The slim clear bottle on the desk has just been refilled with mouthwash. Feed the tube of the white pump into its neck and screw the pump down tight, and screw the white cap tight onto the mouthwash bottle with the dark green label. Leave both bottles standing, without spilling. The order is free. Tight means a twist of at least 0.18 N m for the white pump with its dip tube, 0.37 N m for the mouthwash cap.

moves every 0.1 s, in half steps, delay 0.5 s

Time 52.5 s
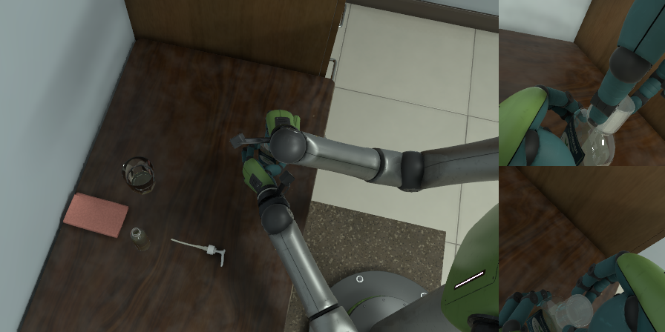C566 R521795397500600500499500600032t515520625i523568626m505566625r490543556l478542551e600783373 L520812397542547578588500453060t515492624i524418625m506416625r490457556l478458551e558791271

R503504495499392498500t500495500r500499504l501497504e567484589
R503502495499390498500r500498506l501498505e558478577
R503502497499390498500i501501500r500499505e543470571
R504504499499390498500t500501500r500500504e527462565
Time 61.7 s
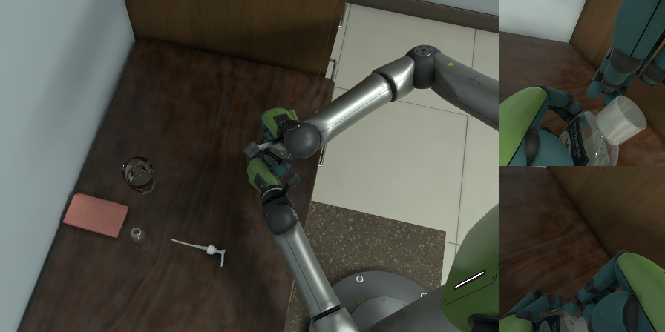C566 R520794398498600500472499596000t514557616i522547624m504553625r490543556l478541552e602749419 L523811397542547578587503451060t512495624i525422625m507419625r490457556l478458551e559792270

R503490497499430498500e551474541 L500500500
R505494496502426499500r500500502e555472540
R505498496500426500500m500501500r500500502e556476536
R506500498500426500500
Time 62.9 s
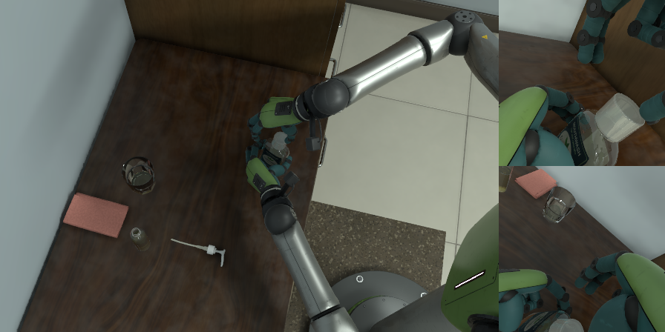C566 R521787396501600500400501500058t515511624i524583626m506583625r490540566l478539560e622736434 L522812397542547578587503451060t513495624i524421625m507419625r490457556l478458551e559791271

R499500498500494500500
hold
Lt503463495m499517496
Lt501482499i499508499m500508498
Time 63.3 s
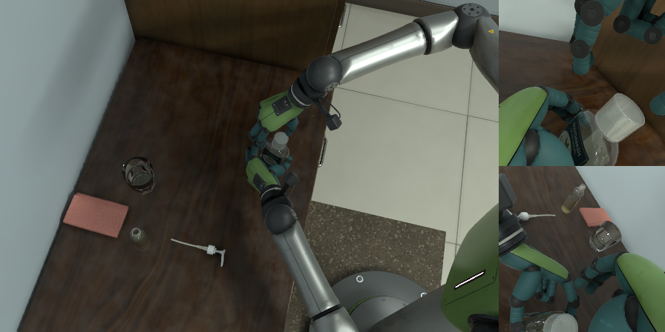C566 R521787396500600500409500458058t515511624i524583626m506583625r490540566l478539560e623733434 L522812397542547578587503451060t513495624i524421625m507419625r490457556l478458551e559791271

L498500499t500501500i500499500m501500500
L495500497499498498500m500499500
L493500498t500501500i500499500m500499500
L495498497499498498500t500501500i500498500m500498500
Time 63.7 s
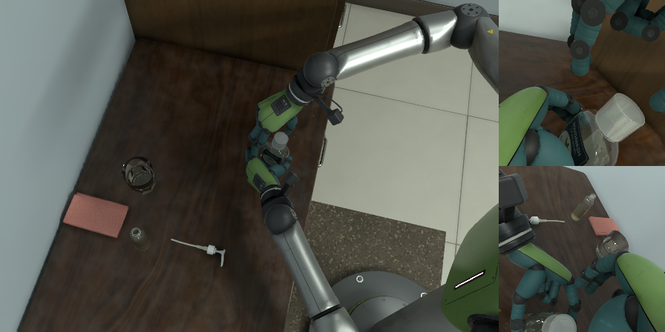C566 R521787396500600500410500456058t515511624i524583626m506583625r490540566l478539560e623734434 L522812397542547578587503451060t513495624i524421625m507418625r490457556l478458551e559791271

L495498497t500502500i500497500m500497500
L495500497499500498500t501506500i500489500m500492500r500502504l500500502
Lt501506500i500487500m499490500r500501504l501502505
L496500499t501502500r500503504l500501503
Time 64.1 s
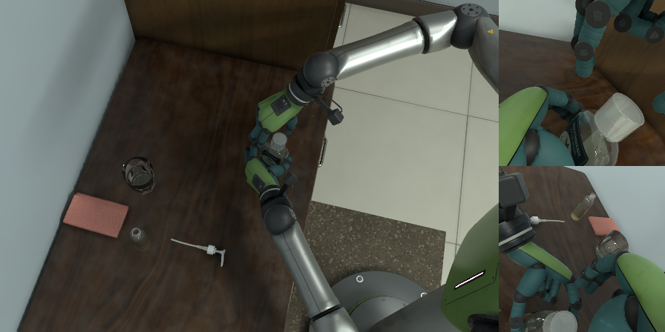C566 R521787396500600500410500456058t515511624i524583626m506583625r490540566l478539560e623734434 L521812397542547578588502452064t513498624i524419625m507417625r490457556l478458551e559791271

Li499496500r500501505l501502505
Lr500501505
Lt501499501r500499503
Lr500500502l500500502
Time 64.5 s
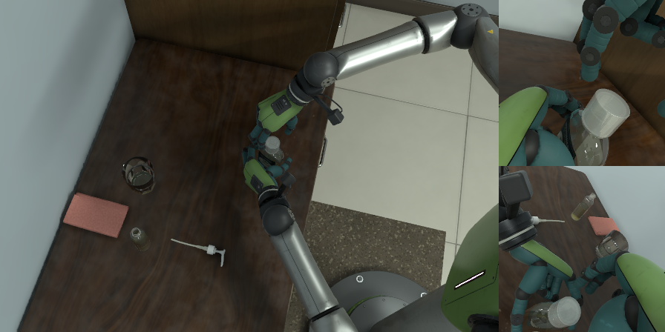C566 R521787396500600500410500456058t515511624i524583626m506583625r490540566l478539560e623734434 L520812396542547578588500452082t514504624i524407625m506407625r490459560l478459554e558791270

hold
hold
R498510499 L499500498498502501500
R494522495 L499500496498508501500
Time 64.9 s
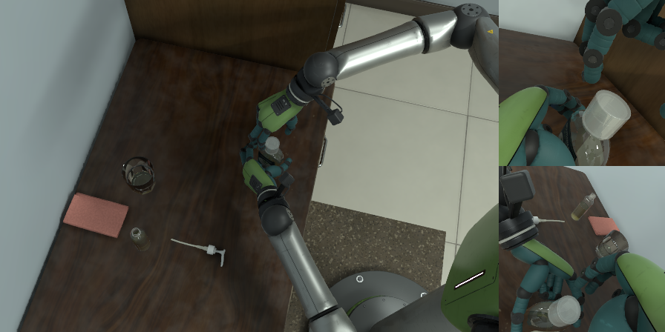C566 R521787396500600500410500456058t515511624i524583626m506583625r490540566l478539560e623734434 L520811396542547578588500452082t514502624i524405625m506405625r490460565l479461558e558791270

R494530493 L496500495500512500500
R496528495 L496502493499514498500
R499524498 L496500493499514498500
R498520501 L494500495500514500500
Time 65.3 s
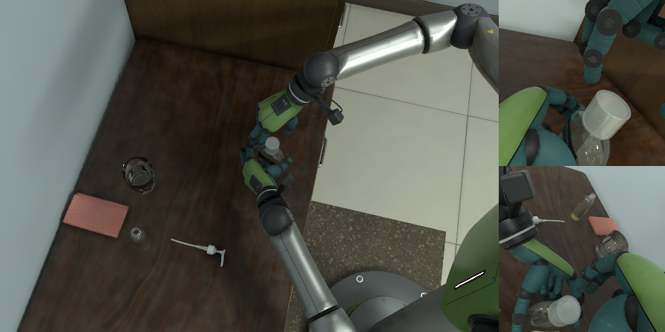C566 R521788396500600500410500456058t515511624i524583626m506583625r490540566l478539560e623734434 L520811396543547577587500451082t515502625i523405625m506405625r490460566l478461559e558791270

R499514498 L497500497500510500500
hold
R500500500 L499500498
hold
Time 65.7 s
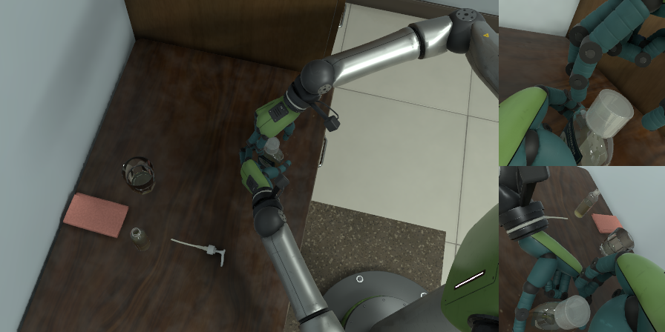C566 R520793395500600500410500456058t515511624i524583626m506583625r490540566l478539560e621737433 L520811395550547573582500443082t515502625i523405625m506405625r490460566l478461559e550788268

Lt500501500
Lt500497500i500505500m500505500
hold
Li500505500m500505500
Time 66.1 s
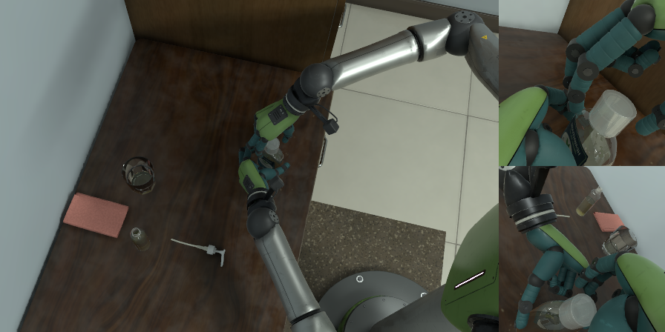C566 R520795395500600500410500456058t515511624i524583626m506583625r490540566l478539560e621737433 L519811394553547570580500440082t515502625i523405625m506405625r490460566l478461559e547786268

Lt500497500i500505500m500505500
Li500505500m500505500
Lt500497500i500505500m500505500
Lt500497500i500505500m500505500
Li500505500m501500500
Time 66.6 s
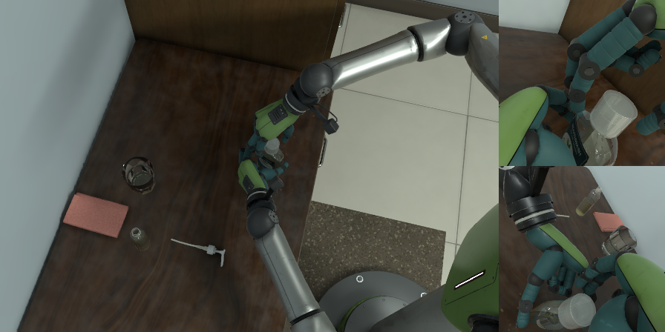C566 R520795395500600500410500456058t515511624i524583626m506583625r490540566l478539560e621737433 L519811394553547570580500440074t515499625i523410625m506410625r490460566l478461559e547786268

Lt500502500i501500500m500499500
Lt500487500i500506500m500507499r500500499l501500499
Lt501472498i499512499m500514497r500500497l501500497
Lt502463495i498518498m500518496
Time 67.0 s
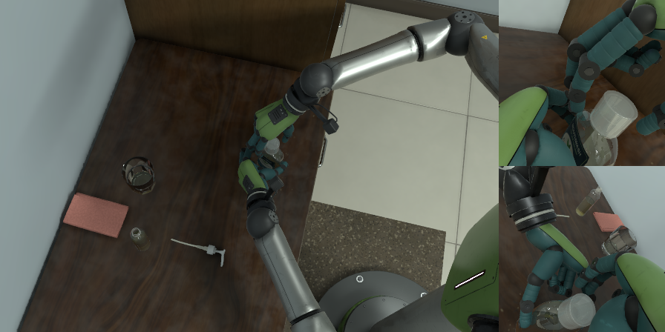C566 R520795395500600500410500456058t515511624i524583626m506583625r490540566l478539560e621737433 L519811394553547570580500440065t515496625i523416625m506415625r490460566l478461559e547786268

Lr500500497l501500497
Lt502464494i498520497m499519496r500500497
Ll500500498
Lr500500497l500500498
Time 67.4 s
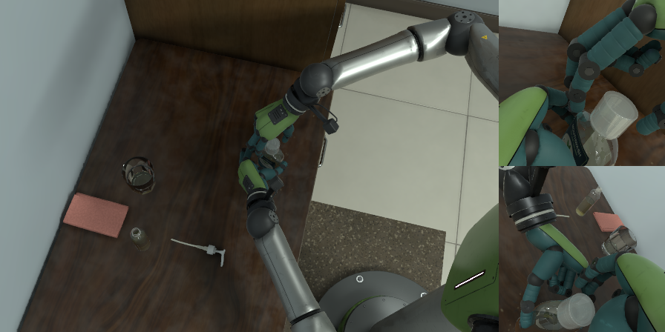C566 R520795395500600500410500456058t515511624i524583626m506583625r490540566l478539560e621737433 L519811394553547570580500440062t515494625i524418626m506417625r490460565l479461558e547786268

Rm500499500
Rt500505500i500496500m500495500 L500502500i499519497r500499497l500499498
R499502498 L500504500
Ri500496500m500495500 L500506500
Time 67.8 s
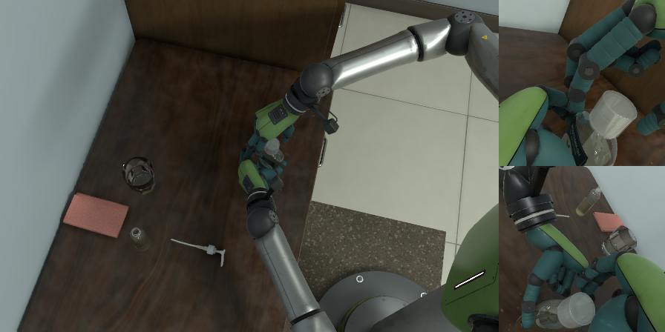C566 R520795395500600500410500456058t515511624i524583626m506583625r490540566l478539560e621737433 L519811394553547570580500440061t515493625i523418626m506417625r490460561l479461555e547786268

Rt500504500i500494500m500495500 Lr500499499l500499499
Rt500504500m500495500
Rt500504500i500494500m500495500
Rt500504500i500493500m500495500 Lr499499499l500499499
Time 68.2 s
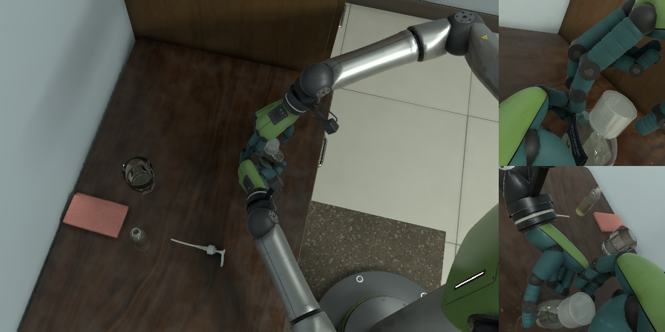C566 R520795395500600500410500456051t515514625i524580626m506580625r490540566l478539560e621738433 L519812394553547571580500440061t515493625i524418625m506417625r490460558l479460553e547786268

Rt500504500i500493500m500495500
Rt500504500i500493500m500495500
Rt500505500i500493500m500495500
Rt500500499i500498500m500494500
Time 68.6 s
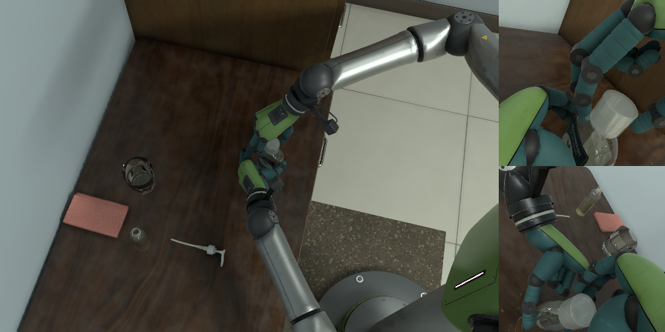C566 R520795395500600500410500456040t515518625i524574626m506573625r490540566l478539560e621738433 L519812394553547571580500440061t516493625i524418625m506417625r490459557l478459552e548786268

Rt501509498i499494498m500496498r500500499l501500499
Rt502523494i498488496m500491496r500500497l501500498
R501500502500502500500t502527492i498487495m499490495l501500497
R499500502500504500500r500500497
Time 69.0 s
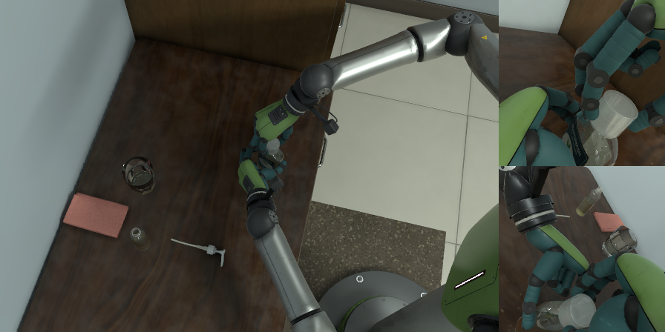C566 R520795395500600500410500456031t515522625i524566626m506568626r490540566l478539560e621738433 L519812394553547571580500440061t516493625i524418625m506417625r490458556l478458551e548786268

R499500502500508500500t502526493i498486496m500488496r500500497l501500497
R501498502500512500500i498485496r500500497e501492504
R501498502500518500500t503527492m500488495r500500497l500500498
R498500501500522500500i497485495m499487495r500500497l500500498
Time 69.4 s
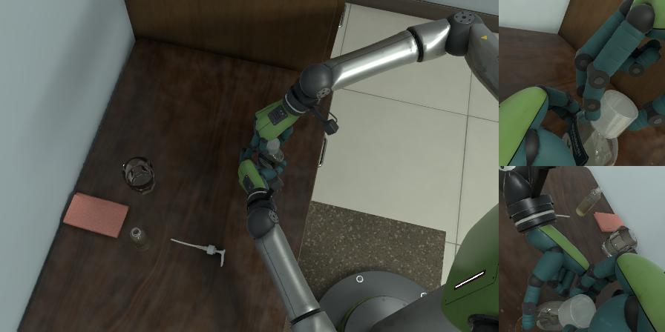C566 R520795395500600500410500456028t515523624i524565626m506566625r490540564l479539558e621738433 L519812395553547571580500440061t516493625i524418625m506417625r490458556l478458551e548786268

R498500501500516500500 Lt500464494r500499500
R500498500500508500500t506530490i496484495m499485494r500501498l500501498
Rt508533488i496482494m499483493
R499500502t509535487i497481493m499482492
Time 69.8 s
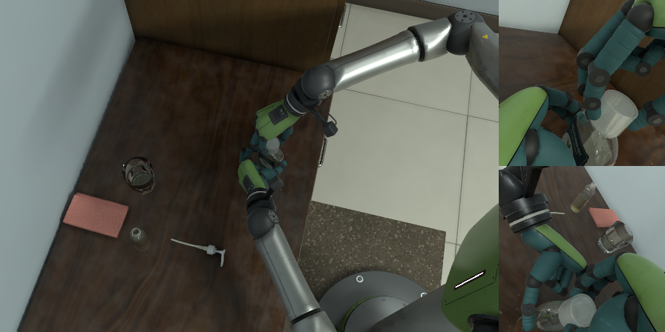C566 R520795395500600500406500465027t514524624i525565626m507567626r490540560l479539555e622737433 L519812395553547571580500440060t516493625i524418625m506417625r490458556l478458551e547786268

Rr499501499l500501499
R499500502500510500500
R501500502500526500500r499501499l500501499
R500498500500526500500
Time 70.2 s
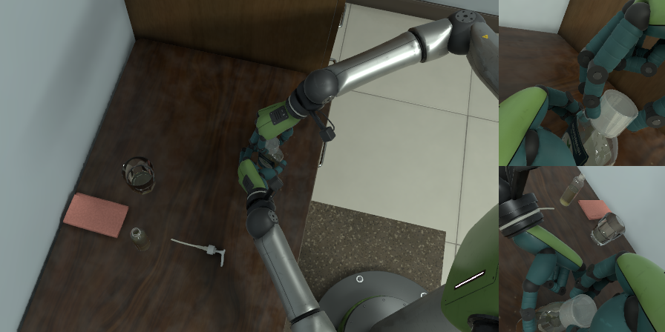C566 R520795395500600500404500472027t512524624i524565626m507567625r491540558l479540552e622737433 L519812395553547570580500440060t516493625i524418625m506417625r490457556l478458551e547786268

Rt511535486r500502499l500501499
hold
R499498502t514536486
hold
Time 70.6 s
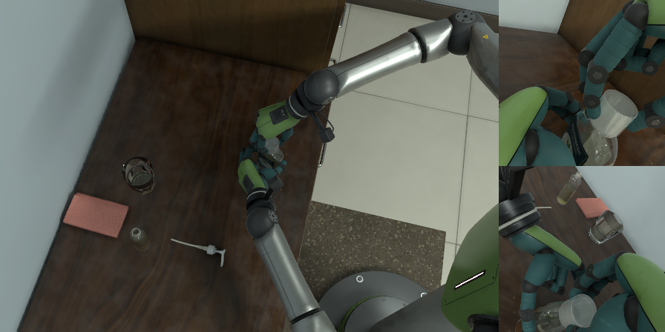C566 R520796395500600499402500480026t511524624i526564625m507567625r490541557l478541551e622738433 L519812395553547570580500440060t515493625i524418625m506417625r490457556l478458551e547786268

R499498502500512500500
R499498502500526500500
R499498502502526501500t515536486i495482493
hold
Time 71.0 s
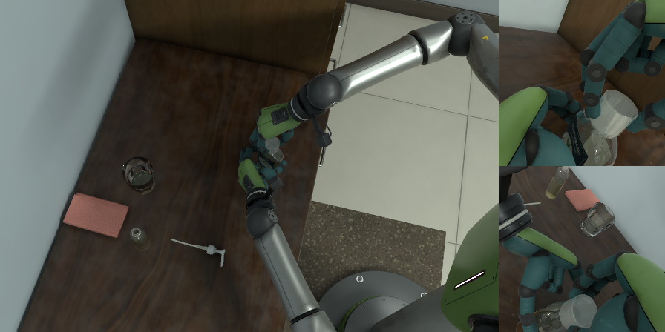C566 R520796395501600499401500485026t510524624i526563625m507567625r490543556l478542550e622738433 L519812395554547570580500439060t515493625i524418626m506417625r490457556l478458551e547786268

R497498503500506500500t518536486
hold
R500500500500500500500t519536485
hold
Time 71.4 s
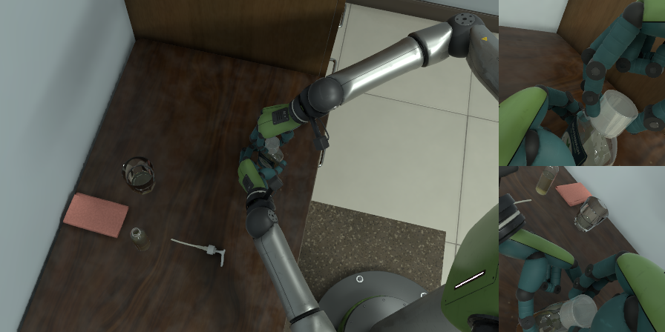C566 R520796395500600500400500497026t509524624i526563625m507567625r490543556l478542550e622739432 L519811395554547570579499439060t515493625i524418626m506416625r490457556l478458551e547786269

Rt520537485
hold
hold
R500500500500500500500 Lt504465494i497520497m500520495
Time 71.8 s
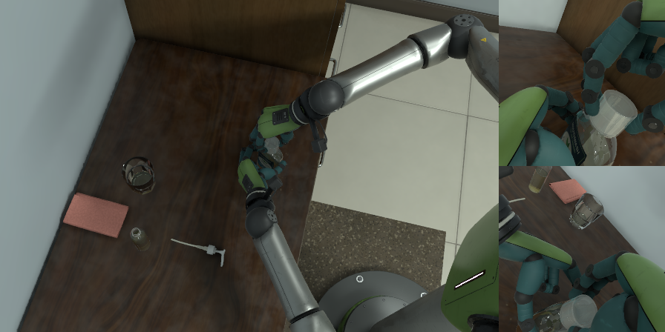C566 R520796395500600500400500497026t509524624i525563625m507567625r490543556l478542550e622740432 L519811395554547570579499439060t514493625i524418626m506416626r490457556l478458551e547786269

hold
hold
hold
R499500504500494500500t513525493i496487496m498488495
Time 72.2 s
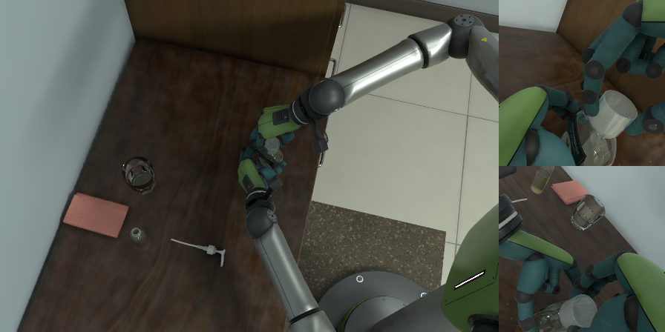C566 R520796395500600500400500497026t511524624i526563625m507567625r490543556l478542550e622740432 L519811395554547570579499439060t514493625i525418626m506416626r490457556l478458551e547786268

R498498507502482499500t504506499i499497499m500497499
R498492507502482499500t500499500i500501500m500501500
R499484504500490500500t500499500m501502500
R498476501500492500500t500499500i500501500m500502500
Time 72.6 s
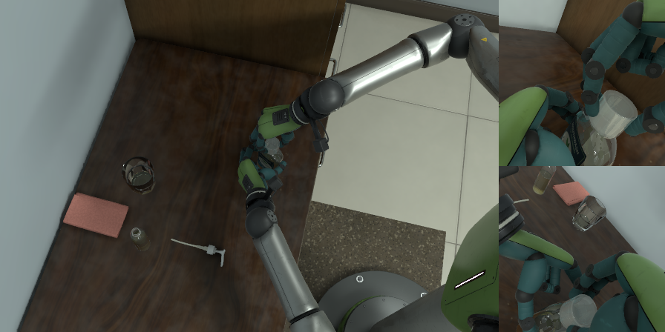C566 R520796395500600500400500495026t511524624i525563625m507567625r490543556l478542550e622739432 L519812395554547570579499439060t514493625i524418626m507416625r490457556l478458551e547786268

R500472500500492500500t500498500i500501500m500502500
R500468500500490500500t501495499i500507499m500506500r500499502l500499501
R500462500500486500500t502492500i499514499m500511500r500497503l501498505
R500460500500486500500t503491500i498515500m499512500r500498506l500499504
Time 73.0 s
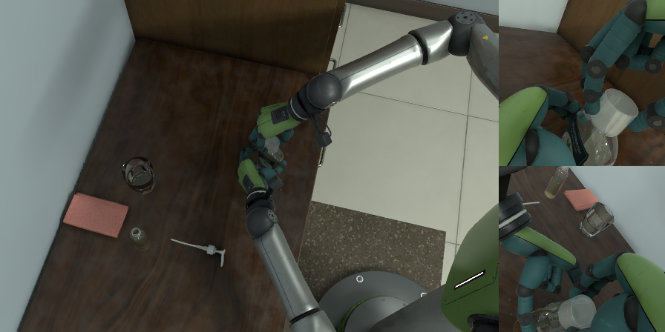C566 R520794396500600500401500484031t511521624i526566626m507568626r490543556l478542550e622738433 L519812395554547570580500439060t517492625i524418626m507417625r490457556l478458551e547786268

R501462502500486500500i498509500m499507500r500499504l501498504
R500476500t502498500l501499504
R498492501499496498500r500500502l501499504
Rr500500502
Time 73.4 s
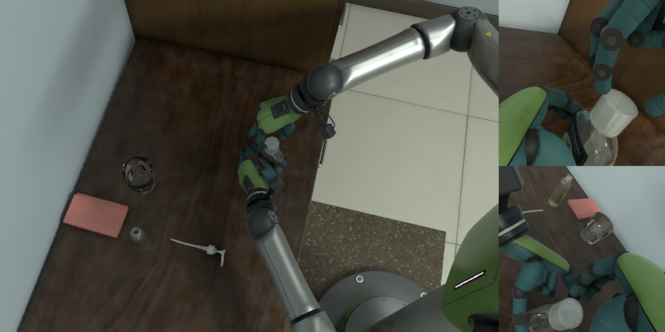C566 R520787395500600500403500475043t512516624i526574625m507575626r490541558l478541552e622734434 L519812394553547571580500440059t517493625i524419626m507417625r490457556l478458551e547786268

R500500500500500500500r500500502
Rr500500502l500500501
Rr500500502
Rt500503500i500497500m500497500r500500502 Lt500473497i499514498m499514498
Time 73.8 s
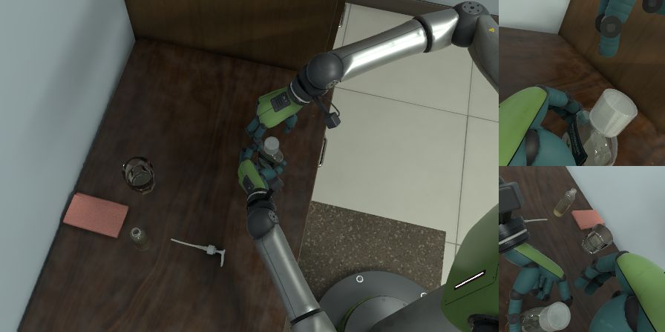C566 R520782395500600500405500469056t515511624i524583625m506582626r490540562l479539558e622732434 L519812394553547571580500440060t517493625i524419626m507417625r490457556l478458551e548786268

Rt500504500i500498500m500498499 Lt500491500i500505500m500505500
Rt501515498i499493499m500493498r500500499l500501498 Lt500501500i500499500m500499500
Rt500503500i500497500m500497500r500500501l501500500 Lt500501500i499498500
Rt500510499i500494500m500494500r500500499l500500499 Lt500501500i499498500m500498500
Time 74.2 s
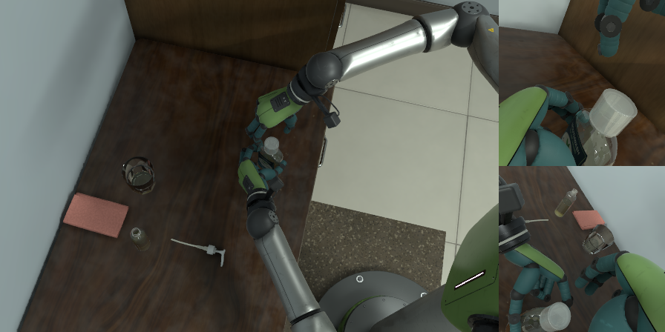C566 R520782395500600500405500469056t515511624i524583625m506582626r490540565l479539559e622732434 L519812394553547571580500440060t517493625i524419626m507417625r490457556l478458551e548786268

Rt499495501i501500501m500501501r500500501l500500501 Lt500501500i500498500m500498500
Lt499504500i500493500m500493500r500501501l500501501
Ri500502500 Lt499510500i500487500m500488500r500501504l500500503
Li500488500m500489500l500501504
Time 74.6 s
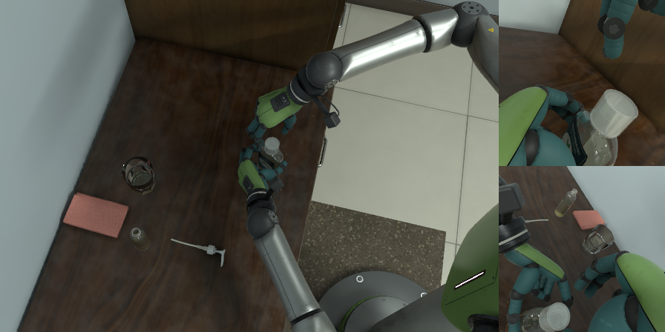C566 R520782395500600500405500469041t516521623i523577625m506577624r490540565l479539559e622732434 L519812394553547571580500440064t517496625i524417626m507416625r490457556l478458551e548786268

Lt499503500r500501507l501502506
hold
Lm499499500r500501504l500500502
Lr500500502l500500502
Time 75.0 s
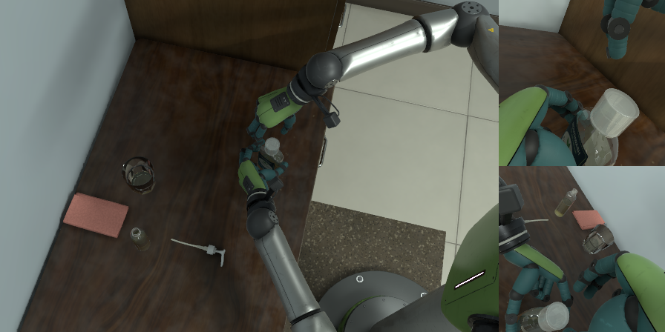C566 R520782395500600500405500469045t515517624i524577626m506577625r490540566l478539559e622732434 L519812394553547570580500440078t516502625i524409626m507408625r490458558l478458552e548786268

L496496495
L493492490r500500501
L489490484l501501501
R499500498501498502500 L487488483
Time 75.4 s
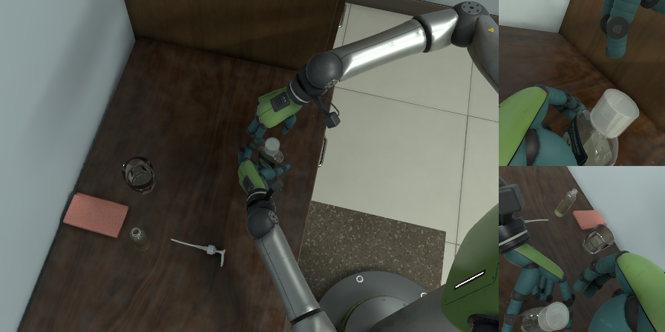C566 R520782395500600500405500469046t515516624i524577625m506577625r490540566l478539560e622732434 L519812394553547570580500440088t515505625i524402626m506402625r490460565l478460558e548786268

R495500489504488505500 L483486478
R490500478505478509500 L477482471
R485502469507468510500 L473476464
R484502465510462514500 L464474454500498500500
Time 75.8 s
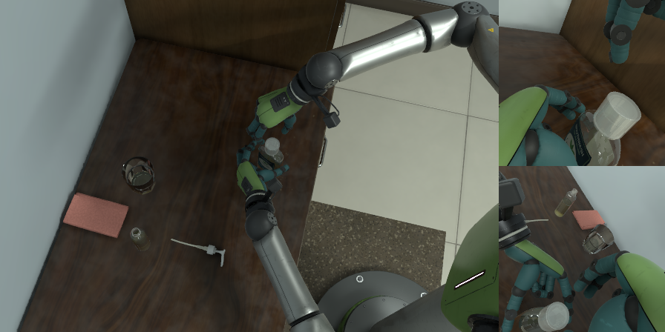C566 R520782395500600500405500468046t515516624i524577625m506577625r490540566l478539560e622732434 L518810392553547570580500440088t515505625i524402626m506402625r490460566l479461560e547786266

R482502457511456516500 L453474439500494500500
R480500454511450518500 L442476423500490500500
R477502450512448519500 L435480411500486500500
R477504448512448521500 L428482402500484500500
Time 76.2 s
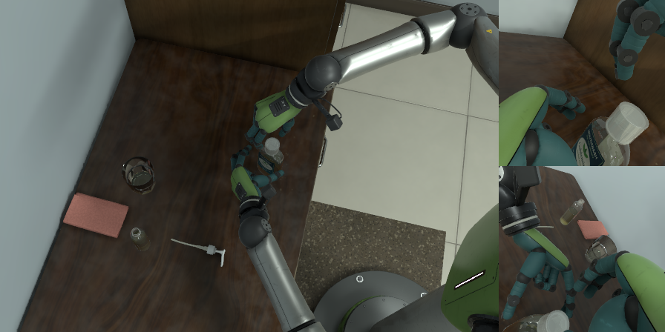C566 R518782391494600503411496454046t515516624i524577625m506577625r490540566l478539560e620733434 L513807386553547571580500440088t515505625i524402626m506402625r490460566l479461560e544785261

R475510443512450521500e465512481 L425484399500482500500
R475520434515450523500 L423484397500480500500
R472534425517456522500 L423486397500480500500
R472546417514466521500 L421488400500480500500
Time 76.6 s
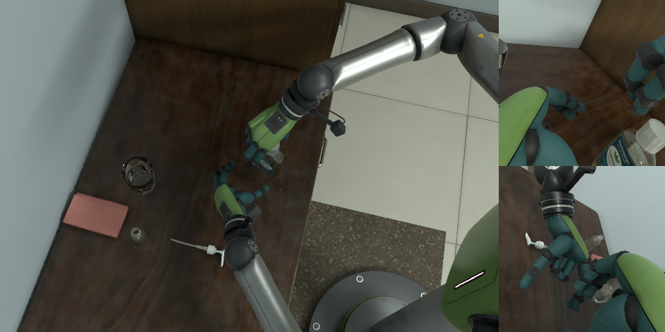C566 R513782382479597507434491425046t515516624i524577625m506577625r490540566l478539560e615736431 L501802370547548574584500446088t515505625i524402626m506402625r490460566l479461560e542783248

R474556416512478519500 L416494403500480500500e495476447
R479562419511490516500 L411500409500478500500e494478458
R480566423508498514500 L408510418500476500500e493486477
R478570423508500514500 L402520426500472500500
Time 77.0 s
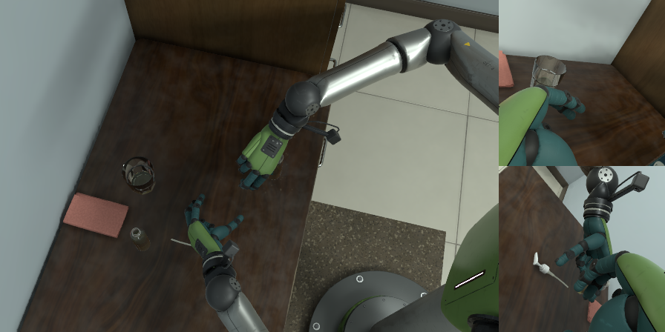C566 R505787365459591506469493405046t515516624i524577625m506577625r490540566l478539560e606740426 L482798346535548581592500460088t515505625i524402626m506402625r490460566l479461560e541780232

R478568429508502512500 L400532441500472500500
R477566440505504511500 L403542459500474500500
R475562457503502510500 L416546485500476500500
R472556475502502508500 L438546509500480500500
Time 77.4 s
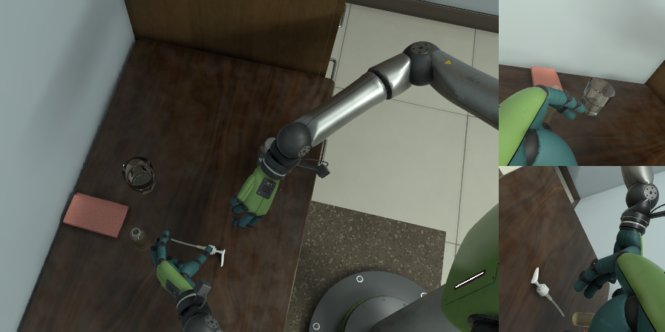C566 R500799350449586510476497403046t515516624i524577625m506577625r490540566l478539560e598748416 L465798329523548585597500474088t515505625i524402626m506402625r490460566l479461560e540776224

R473546491 L467538530
R475538501 L489530543498496501500
R479530506 L500522542
R483522507 L502518535
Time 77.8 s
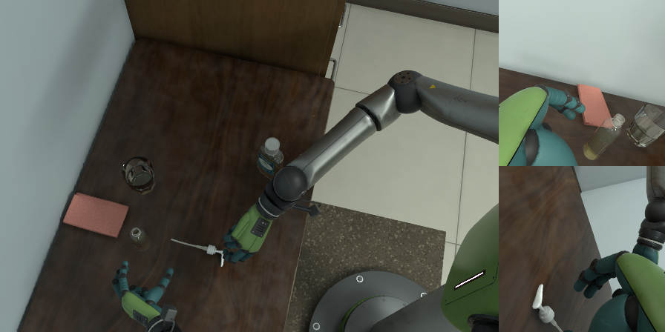C566 R495813337443581514475499403046t515516624i524577625m506577625r490540566l478539560e593758405 L444806319506547588600500493088t515505625i524402626m506402625r490460566l479461560e537776231

R491512505 L501510518
hold
R500500500502500499500
hold
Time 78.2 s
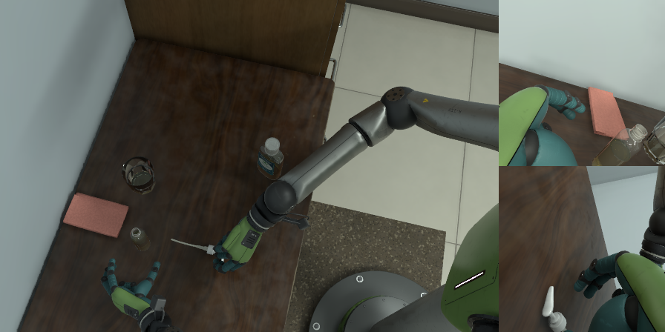C566 R489822336442580515474499403046t515516624i524577625m506577625r490540566l478539560e589760399 L439813326502547588600500498088t515505625i524402626m506402625r490460566l479461560e535777242

hold
R492510502 L501510518i500502500m500503500
R487518504 L500518535501500502500t500494500i500507500m500508500
R485520506 L500522544t500490500i500511500m500512500
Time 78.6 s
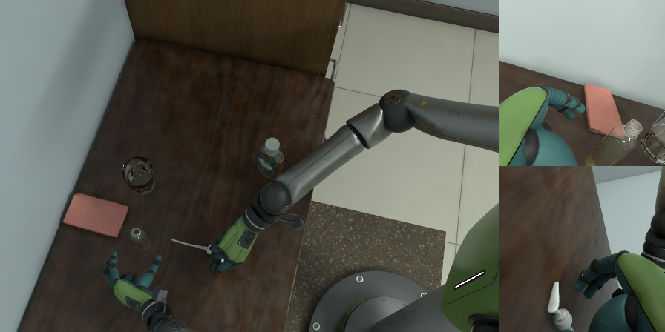C566 R488824337442580515474500403046t515516624i524577625m506577625r490540566l478539560e589760398 L439814329502548588600500498088t515505625i524402626m506402625r490460566l479461560e535778244

R486516508 L500520537t500491499i500510499m500512500
R487516506500502500500 L499518534t500492499i500509500m500505500
R488514503 L498514528t500498500i500505500m500504500
R490512503 L500512523t500496500
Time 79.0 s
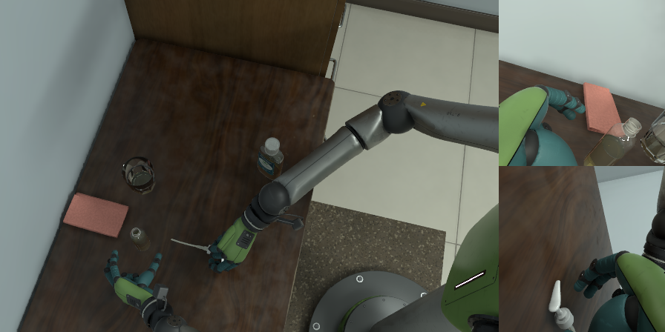C566 R486826338442580516474500403046t515516624i524577625m506577625r490540566l478539560e587760396 L439816334501547588600500498078t515501625i524407626m506407625r490460566l479461560e535778248

R492510502 L501510518i500501500l500500499
Lt500487499i500506499m500506499r500500498l500499498
Lt500498500i500500499m501500500r501500500l500499500
Li500498500m500499500r500500501l500500501
